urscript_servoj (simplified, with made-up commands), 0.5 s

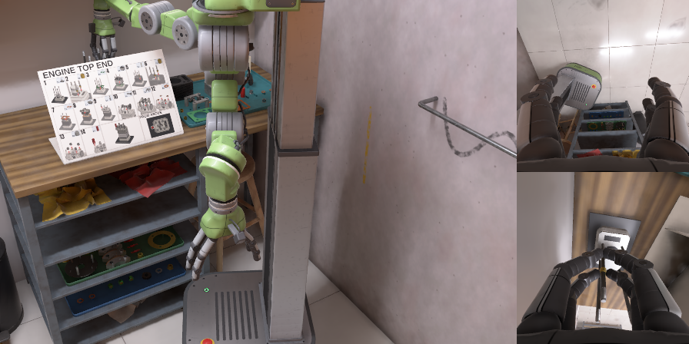R joints 47 41 37 25 52 -129 -130, 498 -613 981, 7 6 -100, -65 76 0, 0, tips 18 -5 146, 18 7 146, -18 12 147, -18 -12 147. L joints 87 -53 81 85 120 148 -125, 96 468 925, 0 0 -100, 93 37 0, 126, tips 18 74 147, 18 -74 147, -18 -74 147, -18 74 147. Torso joints 738. Base. Camera 124 1432 1782, -9 -84 -54, -100 9 2
right: servoj([0.8228, 0.7138, 0.6522, 0.4337, 0.9088, -2.2552, -2.2685])
right: rq_move(255)
right: set_thumb([0.018, -0.005, 0.146])
right: set_index([0.018, 0.007, 0.146])
right: set_middle([-0.018, 0.012, 0.147])
right: set_ring([-0.018, -0.012, 0.147])
left: servoj([1.5207, -0.9263, 1.4152, 1.4763, 2.0957, 2.5829, -2.1882])
left: rq_move(0)
left: set_thumb([0.018, 0.074, 0.147])
left: set_index([0.018, -0.074, 0.147])
left: set_middle([-0.018, -0.074, 0.147])
left: set_ring([-0.018, 0.074, 0.147])
set_torso([0.738])
set_base([0.000, 0.000, 0.0000])

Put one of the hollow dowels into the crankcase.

right: servoj([0.9554, 0.7320, 0.4507, 0.4365, 1.0913, -2.0242, -2.5365])
right: set_thumb([0.018, -0.001, 0.145])
right: set_index([0.018, 0.002, 0.144])
right: set_middle([-0.018, 0.005, 0.144])
right: set_ring([-0.018, -0.005, 0.144])
left: servoj([1.5177, -0.9231, 1.4137, 1.4741, 2.0950, 2.5826, -2.1854])
set_base([0.000, 0.000, 0.0004])
